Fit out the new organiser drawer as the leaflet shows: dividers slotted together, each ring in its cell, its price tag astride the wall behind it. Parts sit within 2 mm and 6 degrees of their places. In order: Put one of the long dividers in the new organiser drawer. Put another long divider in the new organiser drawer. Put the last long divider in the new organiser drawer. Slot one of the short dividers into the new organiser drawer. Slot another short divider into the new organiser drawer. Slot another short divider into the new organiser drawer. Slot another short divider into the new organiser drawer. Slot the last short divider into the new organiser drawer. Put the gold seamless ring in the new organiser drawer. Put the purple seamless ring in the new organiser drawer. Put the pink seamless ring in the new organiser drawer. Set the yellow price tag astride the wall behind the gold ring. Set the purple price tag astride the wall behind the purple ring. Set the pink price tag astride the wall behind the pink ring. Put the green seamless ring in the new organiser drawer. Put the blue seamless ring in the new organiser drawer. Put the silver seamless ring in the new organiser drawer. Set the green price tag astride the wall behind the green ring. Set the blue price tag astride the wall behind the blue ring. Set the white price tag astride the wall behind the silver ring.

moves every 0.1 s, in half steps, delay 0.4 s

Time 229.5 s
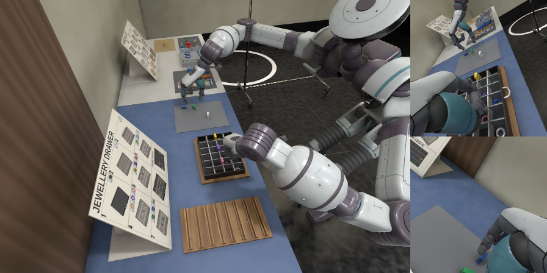C542 R475666506500600500405500470031t522521653i522591655m509554593e553622617 L518665399497600504547504412000t545404617i540364650m507450580e622659330

R500502500t500501499m500500499 L503552511
R500502500t500501499i500494499m500500496 L501536499
Rt500501500i500499500m499500500 L500518500
R501502501m500500502 L500506503
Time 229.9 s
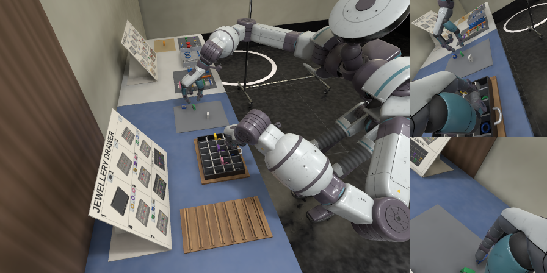C542 R475667506500600500405500470015t522532653i523580655m509554593e553622617 L521671415500600500546500411000t545404617i540364650m507450580e615661334

Rt500503501 L502502504i500499499
R500502500t500502500i500498500m501500500 L503502503
Rt500504499i500496499m500500496 L501500501i500500499
Rt500501500i500501500m499500500 L500496500i500501500
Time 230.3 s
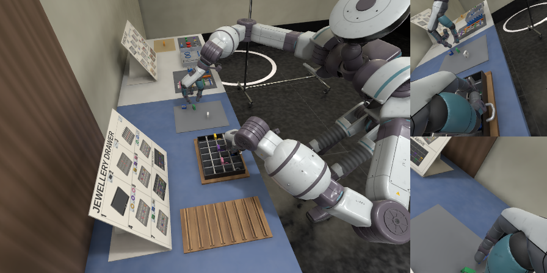C542 R475667506500600500405500470010t522535653i524576654m508554591e553623617 L521677415500600500546500411000t545404617i540363650m507450580e617665335

Rt499500500 L500486500i500502501
Rm500500502 L500468497
L502452489
L504460457
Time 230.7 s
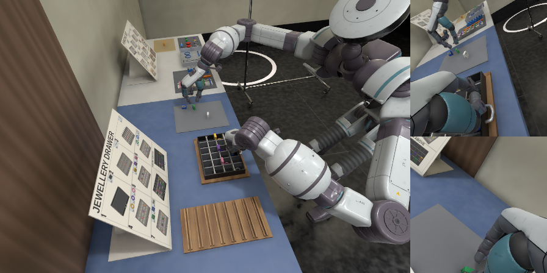C542 R475667506500600500405500470005t522539653i524574654m509554591e553623617 L521677416500600500546500411000t545404617i540363649m507450580e617665335

L508480426
L509506413e545488471
L507524425e544494475
L504536457
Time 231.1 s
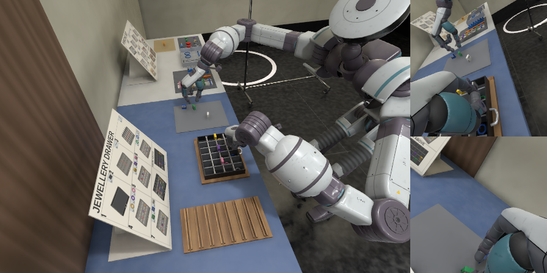C542 R475667506500600500405500470007t521538653i524577655m509554593e553623617 L521671414500600500546500411000t545404617i540364650m507450580e616663335

L502538486
L501530499
L500518500
L504508498
